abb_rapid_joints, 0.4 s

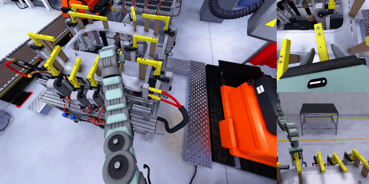R joints -21 23 5 12 -4 -28 12, 911 153 1302, 57 -1 -82, -1 -100 0, 66. Torso joints 590. Base. Head 0 60. Camera 286 0 1901, 50 0 -87, 0 -100 0
MoveAbsJ [-20.5,22.7,4.8,12.5,-3.9,-28.1,12.5], vmax, fine, tool0;
g_MoveTo 65.9;
Set_torso [589.9];
Set_base [0.0,0.0,0.0];
Set_head [-0.1,60.2];

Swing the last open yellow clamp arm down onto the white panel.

MoveAbsJ [-20.7,21.6,4.9,14.8,-4.0,-29.7,12.7], vmax, fine, tool0;
g_MoveTo 74.9;
Set_base [0.2,0.0,0.0];
